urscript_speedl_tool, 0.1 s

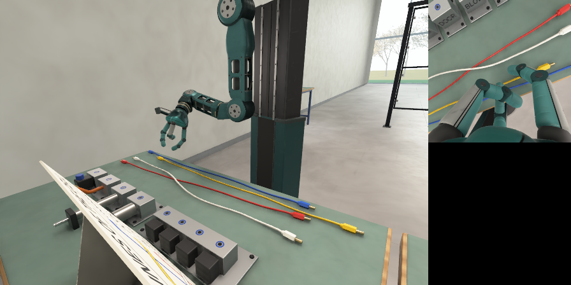R -206 281 872, -39 87 -31, 6 36 93, 37, tips 0 29 106, 22 13 152, -22 13 152. Base. Camera 387, -1 30 95, 100 4 0

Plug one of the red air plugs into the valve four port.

speedl(in_tool([-0.158, -0.241, 0.032, 0.11, -0.58, -0.45]), a=5)
rq_move(192)
set_thumb([0.000, 0.000, 0.000])
set_index([0.000, 0.000, 0.000])
set_middle([0.000, 0.000, 0.000])
set_base([0.000, 0.000, 0.00])
